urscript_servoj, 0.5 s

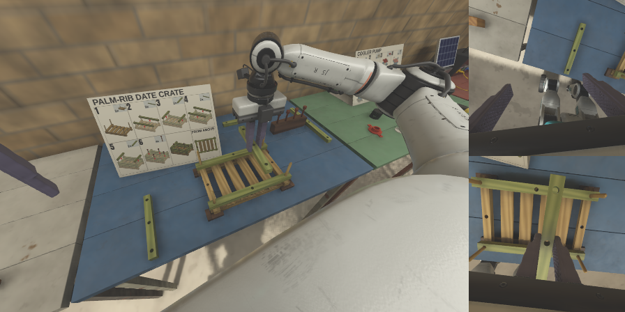R joints 86 57 -76 111 -88 100 62, 425 -265 975, 0 0 -100, -14 -99 0, 21. L joints 119 52 -87 114 -62 106 -94, 361 220 1118, 0 0 -100, 34 -94 0, 128. Torso joints 362. Base. Camera 139 -38 1329, 58 -32 -75, -48 -88 0
servoj([1.4985, 0.9960, -1.3283, 1.9339, -1.5406, 1.7533, 1.0742]) # right
rq_move(213) # right
servoj([2.0793, 0.9152, -1.5220, 1.9925, -1.0887, 1.8445, -1.6436]) # left
rq_move(0) # left
set_torso([0.362])
set_base([0.000, 0.000, 0.0000])

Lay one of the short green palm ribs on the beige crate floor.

servoj([1.4575, 1.2164, -1.3307, 1.8986, -1.5602, 1.7097, 0.7840]) # right
rq_move(255) # right
servoj([2.0728, 0.9194, -1.5258, 2.0025, -1.0961, 1.8369, -1.6418]) # left
set_torso([0.366])
